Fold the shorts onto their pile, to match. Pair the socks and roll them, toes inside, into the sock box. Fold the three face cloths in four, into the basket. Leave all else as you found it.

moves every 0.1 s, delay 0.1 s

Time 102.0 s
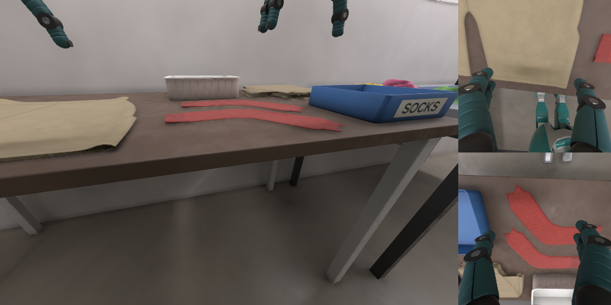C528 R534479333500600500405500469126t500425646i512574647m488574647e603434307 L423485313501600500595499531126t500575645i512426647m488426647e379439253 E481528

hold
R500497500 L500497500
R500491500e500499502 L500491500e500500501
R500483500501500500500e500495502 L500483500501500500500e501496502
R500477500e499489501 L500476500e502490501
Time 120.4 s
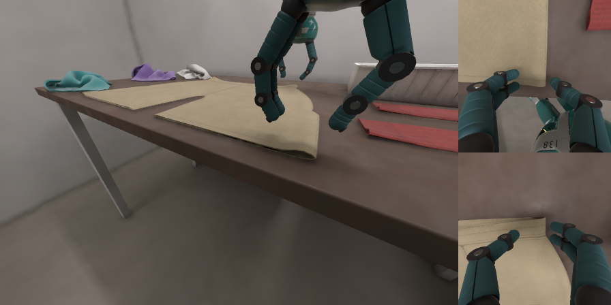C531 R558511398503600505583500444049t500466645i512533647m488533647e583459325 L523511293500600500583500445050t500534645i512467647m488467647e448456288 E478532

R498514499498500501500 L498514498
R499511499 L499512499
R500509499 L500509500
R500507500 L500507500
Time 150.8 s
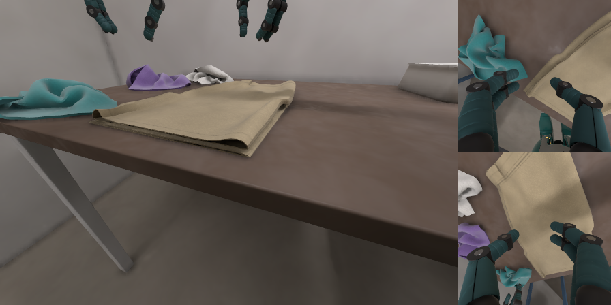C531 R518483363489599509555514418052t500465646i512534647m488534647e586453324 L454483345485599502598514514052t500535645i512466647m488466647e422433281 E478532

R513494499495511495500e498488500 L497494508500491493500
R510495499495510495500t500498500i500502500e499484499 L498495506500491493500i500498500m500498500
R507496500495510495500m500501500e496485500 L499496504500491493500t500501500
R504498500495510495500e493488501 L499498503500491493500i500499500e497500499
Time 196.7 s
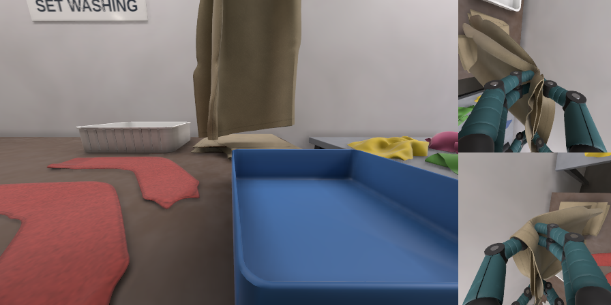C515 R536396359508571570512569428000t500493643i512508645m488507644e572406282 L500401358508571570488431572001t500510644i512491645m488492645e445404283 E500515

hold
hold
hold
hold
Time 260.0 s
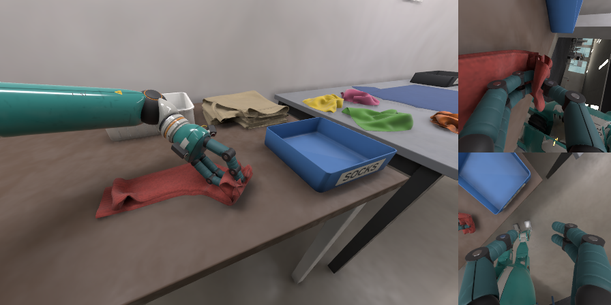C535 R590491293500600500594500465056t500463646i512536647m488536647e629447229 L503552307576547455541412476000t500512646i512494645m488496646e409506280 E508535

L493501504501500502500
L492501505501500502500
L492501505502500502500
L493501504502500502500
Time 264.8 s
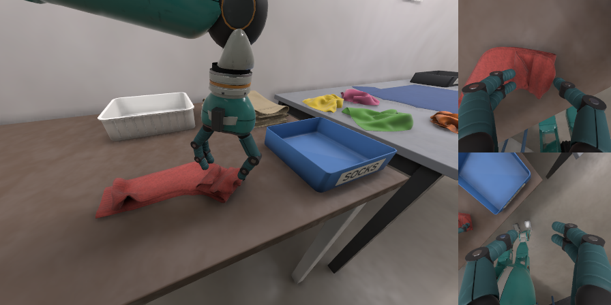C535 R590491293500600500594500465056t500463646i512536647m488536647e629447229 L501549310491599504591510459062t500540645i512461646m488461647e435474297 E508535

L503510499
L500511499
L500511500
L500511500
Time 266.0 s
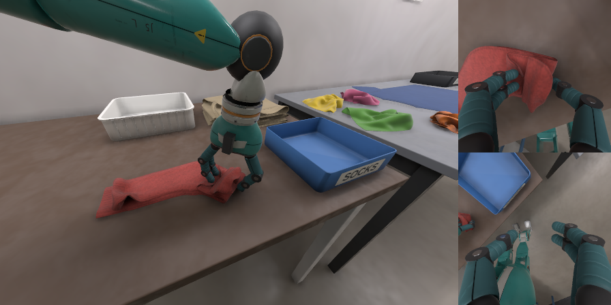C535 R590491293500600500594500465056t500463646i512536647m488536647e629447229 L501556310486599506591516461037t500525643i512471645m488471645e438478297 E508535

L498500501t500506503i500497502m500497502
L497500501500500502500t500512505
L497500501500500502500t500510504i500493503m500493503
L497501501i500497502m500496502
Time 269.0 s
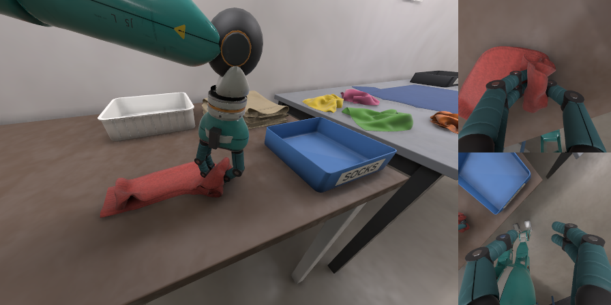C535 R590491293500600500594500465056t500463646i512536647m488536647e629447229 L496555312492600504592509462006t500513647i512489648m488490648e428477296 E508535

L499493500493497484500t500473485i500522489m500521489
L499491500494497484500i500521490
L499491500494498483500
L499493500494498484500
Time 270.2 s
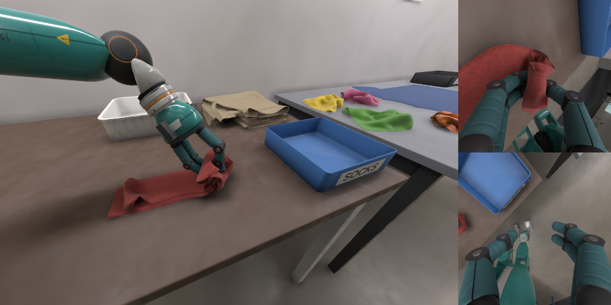C535 R590491293500600500594501465056t500463646i512536647m488536647e629447229 L493550313560579486576438480002t500511646i512491647m488492646e395490280 E508535

L492501502497495484500
L493501501497496484500
L494502501496496484500
L496502501496495484500
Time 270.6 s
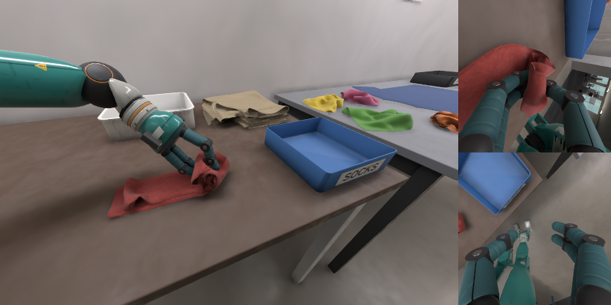C535 R590491293500600500594501465056t500463646i512536647m488536647e629447229 L490550314578562487560421488002t500511646i512491647m488493646e389499272 E508535

L497502500497496485500
L499501500498498491500
hold
L500500500500499499500
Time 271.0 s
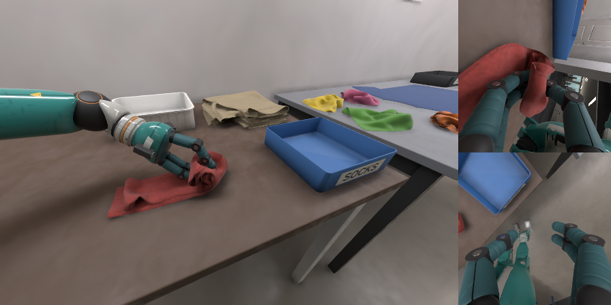C535 R590491293500600500594500465056t500463646i512536647m488536647e629447229 L489550314587547489547412494002t500511646i512492647m488493646e389505267 E508535

hold
L500500500500500500500
hold
hold
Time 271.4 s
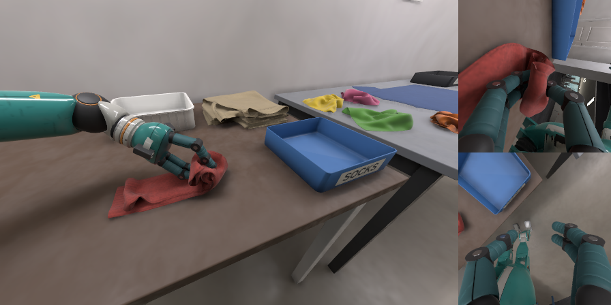C535 R590491293500600500594500465056t500463646i512536647m488536647e629447229 L489550314588547489547412494002t500511646i512492647m488493646e388505267 E508535

hold
hold
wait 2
L501499499501501507500
L502498499503503514500
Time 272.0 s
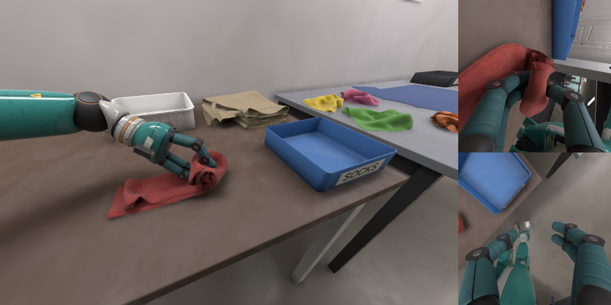C535 R590491293500600500594500465056t500463646i512536647m488536647e629447229 L490550314586551489550414493002t500511646i512492647m488493646e388503268 E508535

L504496500503503516500
L505497500503503516500
L505496500503503517500e510471522
L505495499503503517500
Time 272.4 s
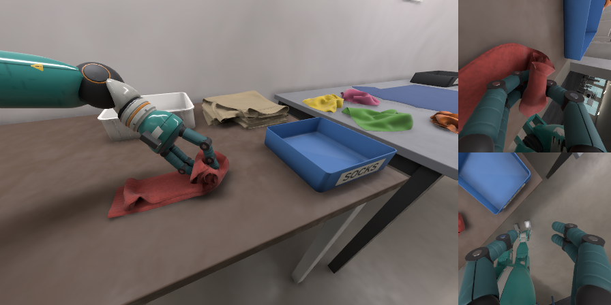C535 R590491293500600500594500465056t500463646i512536647m488536647e629447229 L491549314570570488569429487002t500511646i512491647m488492647e391492277 E508535

L507495499503503517500
L508496499503503517500
L508496499503503517500
L508497498503503517500
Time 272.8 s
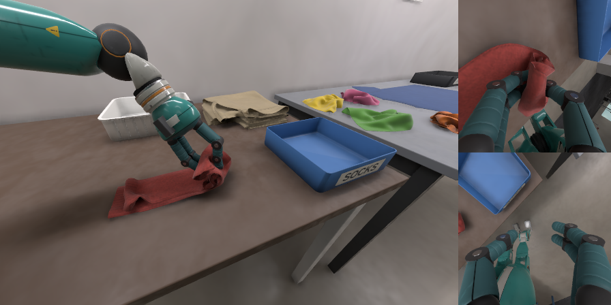C535 R590491293500600500594500465056t500463646i512536647m488536647e629447229 L494548313550586489584449480002t500511646i512491647m488492647e399483285 E508535

L507497499503503517500
L507498499504503517500
L508499498505503517500
L508500498505503517500
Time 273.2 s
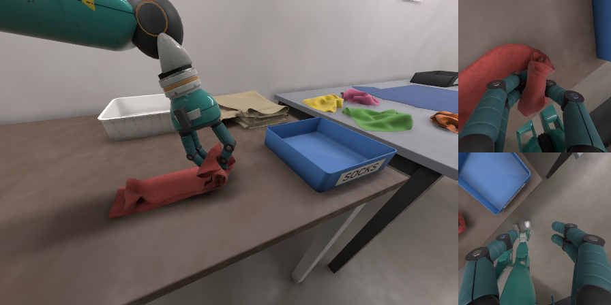C535 R590491293500600500594500465056t500463646i512536647m488536647e629447229 L497547313526596494593473474002t500510646i512491647m488492647e411477292 E508535

L508501498506503517500
L508503497506503517500
L508504496506503518500t500476487
L509504496506503518500
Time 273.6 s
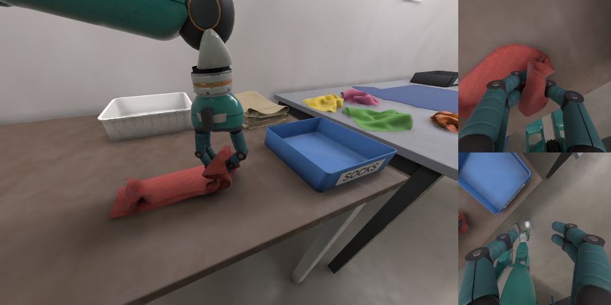C535 R590491293500600500594500465056t500463646i512536647m488536647e629447229 L499548311501600502595500469001t500509645i512490647m488492647e427473297 E508535

L509504497507503517500
L509505497507503517500
L508505497506503517500
L508505496506502518500
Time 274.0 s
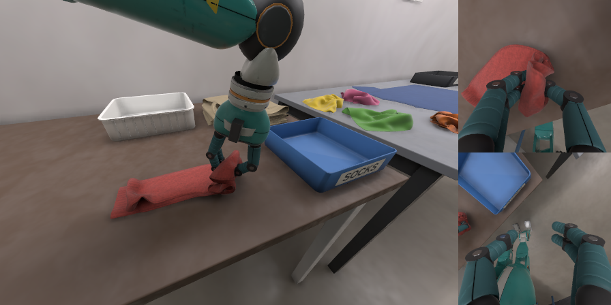C535 R590491293500600500594500465056t500463646i512536647m488536647e629447229 L502550310476596512590527466001t500509645i512490648m488491647e445472297 E508535

L508505497507502518500
L507506497507503517500m500520490
L506505497506503517500
L505504497506503517500
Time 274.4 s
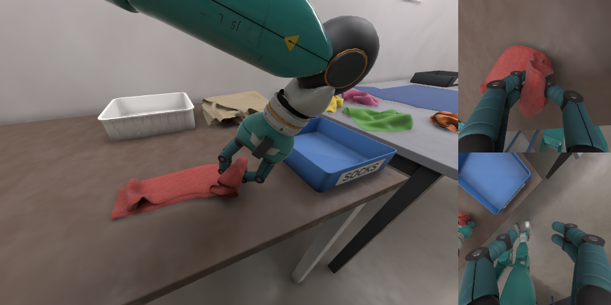C535 R590491293500600500594500465056t500463646i512536647m488536647e629447229 L505552309452585522579552467000t500508645i512490648m488491647e464474293 E508535

L504503498506503517500
L503503499506503516500e536504483
L502501499504502510500
L501500500
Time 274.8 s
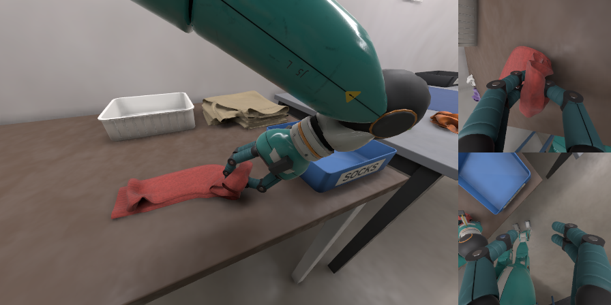C535 R590491293500600500594500465056t500463646i512536647m488536647e629447229 L506553308437571530564570470000t500508645i512490648m488491648e477476287 E508535

hold
L499500500500500500500
L500500500
hold
hold
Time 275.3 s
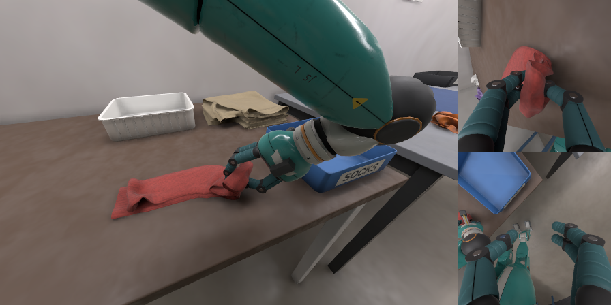C535 R590492293500600500594500465056t500463646i512536647m488536647e629447229 L506553308436571530564571470000t500508645i512490648m488491648e477476287 E508535

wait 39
L499499500500500499500t500482490i500518491m500517491
L498498501t500494496i500508495m500506495
L498498501499500499500t500503500i500501498m500499498
L498498501499500499500t500510501i500494499m500492499
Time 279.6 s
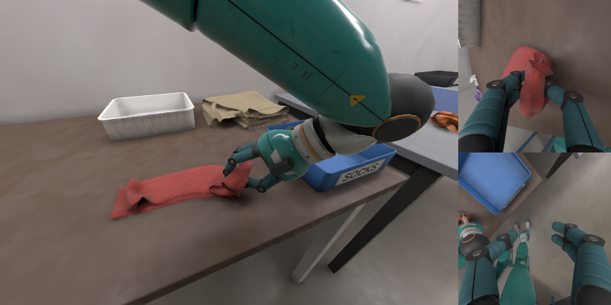C535 R590492293500600500594500465056t500463646i512536647m488536647e629447229 L505553309437572530565570470002t500508644i512489648m488490647e476475288 E508535

L498497501499500499500t500508501i500496499m500495500
L498497501499500498500t500513501i500490499m500489500
L498498501t500505500i500495500m500496500
L498498501t500507500i500492500m500493500
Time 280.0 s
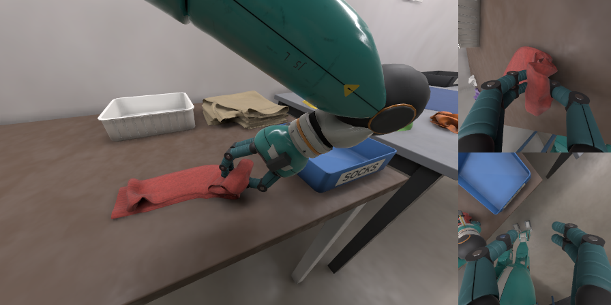C535 R590492293500600500594500465056t500463646i512536647m488536647e629447229 L504552309439574529567568469020t500520646i512483646m488482646e474474289 E508535

L500498500499500499500t500503500
L502497499499500497500t500504500i500495500m500495500
L505497497498500495500t500503500i500496500m500496500
L509497496498500495500t500503500i500497500m500496500
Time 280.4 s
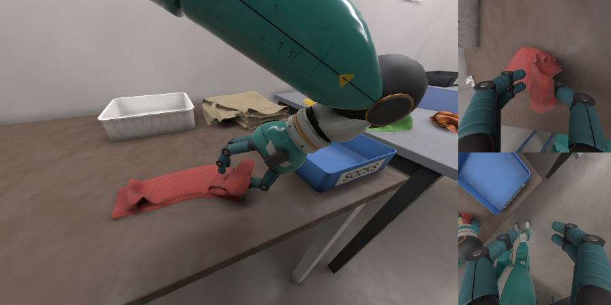C535 R590492293500600500594500465056t500463646i512536647m488536647e629447229 L505551309441576528569565468031t500525646i512477646m488477646e472472290 E508535

L511497495498500495500t500504500i500496500m500496500
L510497495497500495500
L507496497497500495500
L503494499497499492500
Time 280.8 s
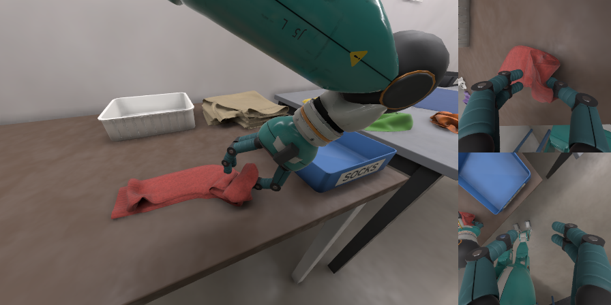C535 R590492293500600500594500465056t500463646i512536647m488536647e629447229 L509549307447581525573559465039t500529646i512473646m488473647e471471291 E508535

L499492500496498489500
L497490501495497487500
L497488501494497487500
L497486502494498487500
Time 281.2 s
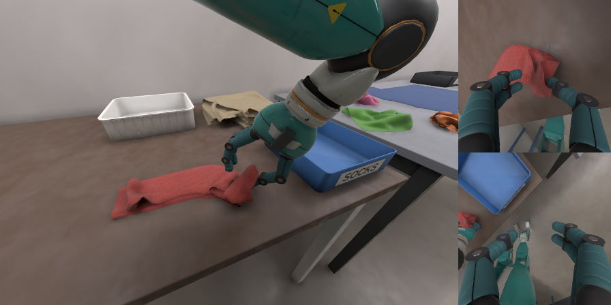C535 R590492293500600500594500465056t500463646i512536647m488536647e629447229 L509546307461590518583544464040t500529646i512472646m488472647e460467295 E508535

R498501500t500501500 L496486502494498487500
R488507502 L495487502494498487500
R478514504500501501500i500499500m500499500 L495489502495498487500
R473518505501501502500 L494492502495497487500
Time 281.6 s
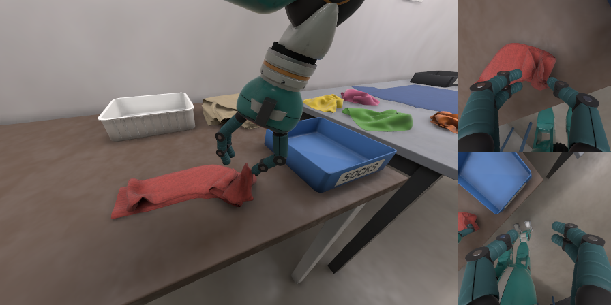C535 R587494293499600500594501465055t500464646i512536647m488536647e628448232 L508540307479597510590523464040t500529646i512472646m488472647e446465298 E508535

R472518505501501502500t500501500 L493494503495497488500t500499500
R472518504501501502500t500505499i500497499m500497499 L490498503496495489500t500496499i500503500m500503500
R472517504501502503500t500501500i500499500m500499500 L485500503497493490500t500497500m500502500
R473517504t500504500i500497500m500497500 L478502504498493490500t500495499i500504499m500504499
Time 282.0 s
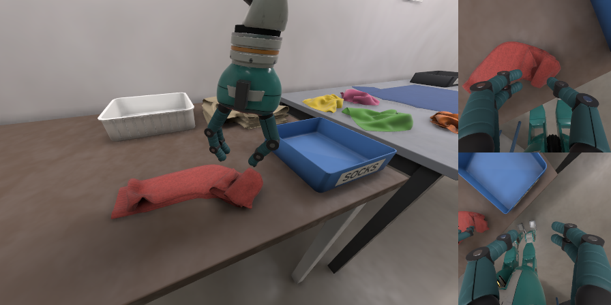C535 R575501295497600502593504463051t500466645i512534646m488534646e625453239 L505538308496600503595505469037t500527645i512473646m488473646e432466298 E508535

R473518504501501502500t500501500i500500501m500500501 L472503505498493490500t500499500i500502500m500502500
R472518504501501502500t500499500i500499500m500499500 L467504505498492490500t500496499i500503499m500503499
R472517504501501503500t500499500m500499500e490508516 L463504506498492491500t500499501i500502501m500502501
R473517505501501503500i500499500e490507516 L463504506498493491500t500495499i500503499m500503499
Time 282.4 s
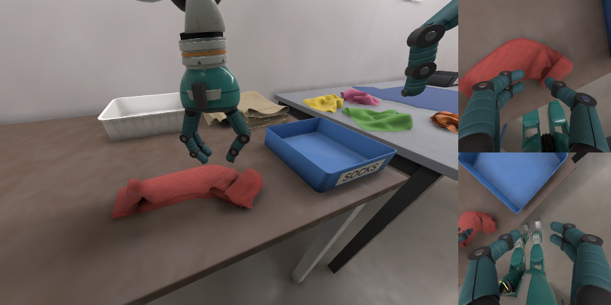C535 R563509297494600503592507461049t500467645i512533647m488533647e621457246 L492539311510599500597490480030t500524645i512476646m488476646e412468293 E508535

R473517504501501502500t500501500e489510516 L464504505498493491500t500499501i500501501m500502501
R473518504501501502500t500504500i500497500m500497500e487512516 L467503505498492490500t500497499i500502499m500503499
R472517504501502502500t500501500i500499500m500499500 L471502505499492490500t500493498i500506499m500506499
R473518504501502502500t500504499i500497499m500496499 L478504503498492491500t500499500i500501500m500501500
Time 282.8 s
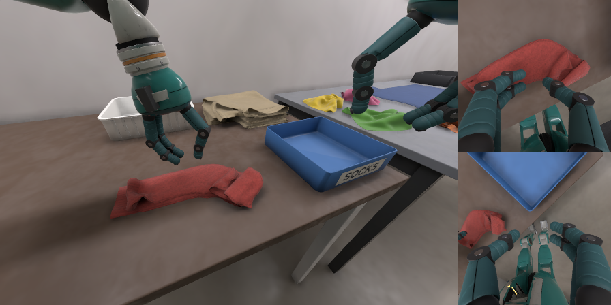C535 R551517300491599504591510460046t500468645i512532647m488532647e616461253 L478540314525597500597475491025t500521645i512478646m488479646e394469284 E508535

R473518504501501502500t500501500i500499500m500499500 L487502501498493491500t500494498i500504499m500504499
R473518505501501503500t500499500 L494501501t500501501i500499501m500499501
R472517505501501503500t500500501 L498500500500499498500t500503501m500499501
R473517504501501502500 L500500500
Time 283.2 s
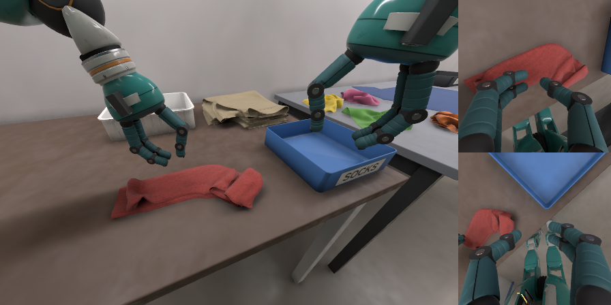C535 R539524302488599506590514458044t500469645i512530646m488530647e609467260 L473541314534594500594466499019t500517644i512481646m488482646e388470280 E508535

R473518504501501502500 Lt500503501
R473518504501502502500i500499500m500499500
R473517504501502502500t500501500i500499500
R473517505501501502500i500498500m500498500
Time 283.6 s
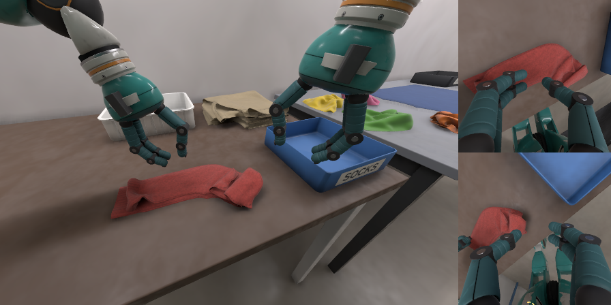C535 R527532304485599507589516457043t500470646i512530647m488530647e601473265 L473541314534594500594466499023t500521645i512480646m488480647e388470280 E508535

R473518505501501502500i500499500m500499500
R472518504501501503500i500498500m500499500
R474516503501501502500i500499500m500499500
R484510502501501501500
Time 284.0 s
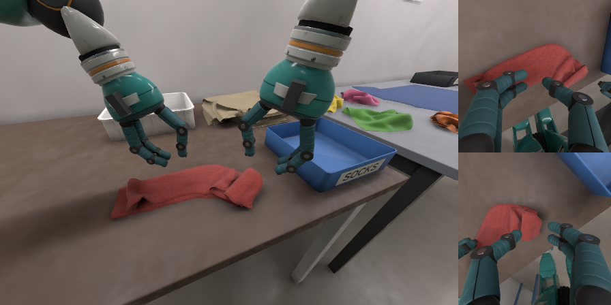C535 R515540306482598508587520456041t500470646i512529647m488529647e593479270 L473541314534594500594466499024t500521645i512480646m488480647e388470280 E508535

hold
hold
hold
R500502498502503504500t500503499i500499500m500498500 L505504499500499500500
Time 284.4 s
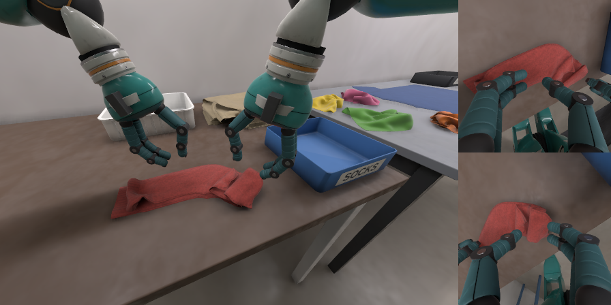C535 R513541306482598509587520455041t500470646i512528647m488528647e592480270 L473541314534594500594466499024t500521645i512480646m488480647e388470280 E508535

R499505496505506508500t500507498i500495499m500495499 L511509498500498500500
R499508494506507510500t500503500i500498500m500498500 L518514497500497500500
R498510493506507510500t500508498i500494499m500494499 L521516496
R498512494505507509500t500501501i500498501m500498501 L518517496500498500500
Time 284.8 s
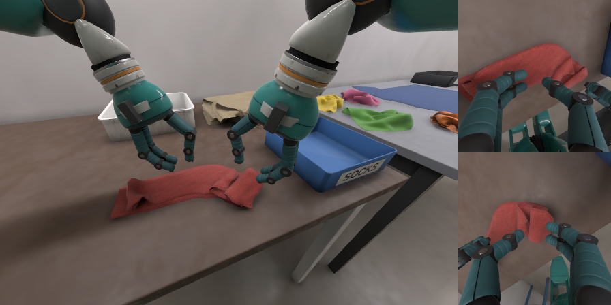C535 R512544304472594518580533450033t500475645i512526646m488525646e598485265 L478546313534594501594466502024t500521645i512480646m488480647e393474283 E508535

R498512495505506509500t500505499i500496499m500496499 L513516497500498500500
R500513497503504506500t500511497i500491498m500491498 L507514499e507506504
R500514498t500498500i500500501m500501500 L503511500500499500500
R500514499t500496501i500502501m500502501 L500509500
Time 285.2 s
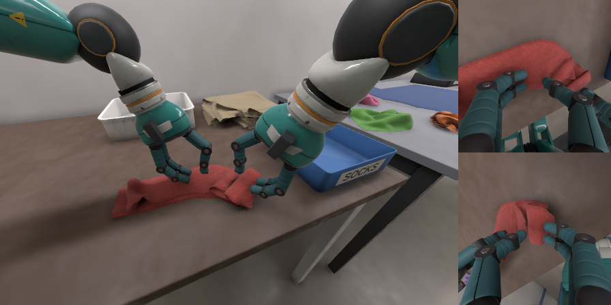C535 R511549303464590526572544447019t500483643i512519645m488519645e602491260 L483552312534594502594466504024t500521645i512480646m488480647e396477285 E508535

R500513500 L499507500
R500511500e498502499
R500508500
hold
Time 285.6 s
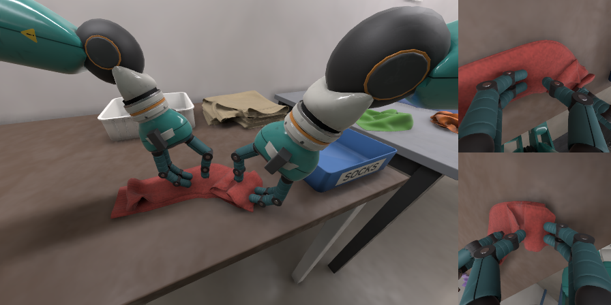C535 R511555303464590526572544447028t500477645i512523647m488522646e601493260 L483554312534594502594466505023t500521645i512480646m488480647e396478285 E508535

R500502500
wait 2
Lm500499500
hold
R501500499
R505500497
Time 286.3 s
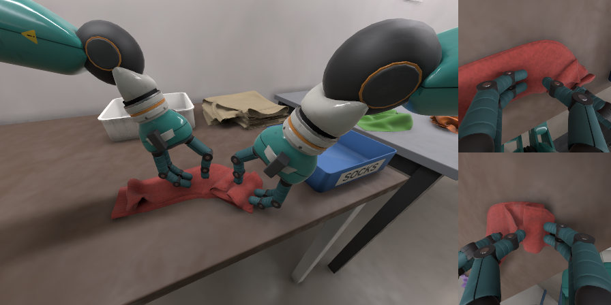C535 R511555303465590526572544447028t500477645i512522646m488522646e601493259 L483555312534594502594466505023t500521645i512480646m488480646e396478285 E508535

R508501495i500501500
R508501494
R508500494i500502501 Li500499501
R508500494
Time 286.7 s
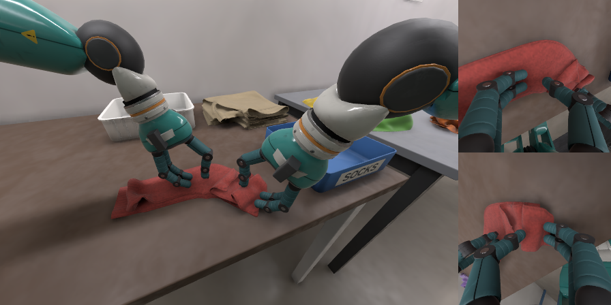C535 R515555300465590526572544447028t500477645i512522646m488522646e604493257 L483555312534594502594466505024t500521645i512480646m488480646e396478285 E508535

R508500494
R508500494
R509500495
R509501495
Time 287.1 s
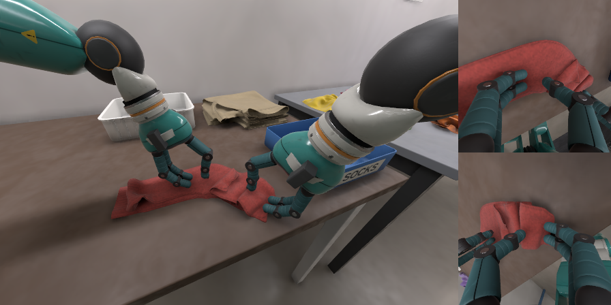C535 R518555298464590526572544447029t500477645i512523647m488522646e608492254 L483555312534594502594466505024t500521645i512480647m488480646e396478285 E508535

R508501494 Lm500498500
R508501494 Li500499500m500498501
R508500495i500502500
R508500495
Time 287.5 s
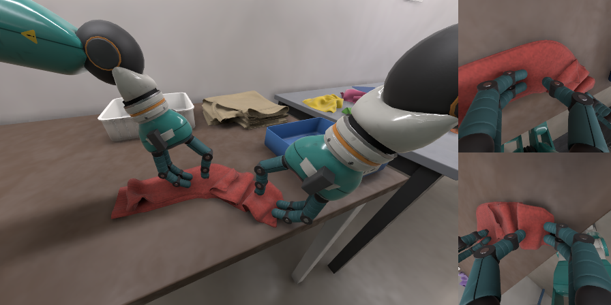C535 R522555295464590526572544447029t500477645i512523647m488522646e611492252 L483555312534594502594466505024t500521645i512480647m488479647e396478285 E508535

R508500494
R509500494 Lm500499500
R508501494
R508501495
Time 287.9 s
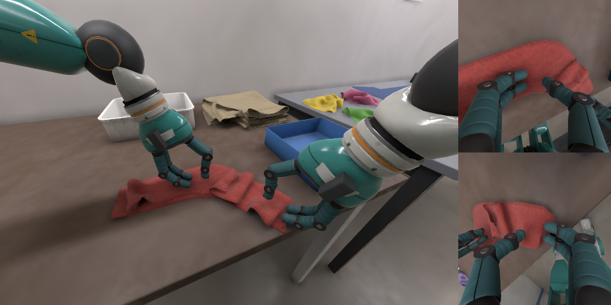C535 R525555293464590526572544447029t500477645i512523647m488522646e614491248 L483555312534594502594466505024t500521645i512480647m488480647e396478285 E508535

R507500496
hold
Lm500499500
hold
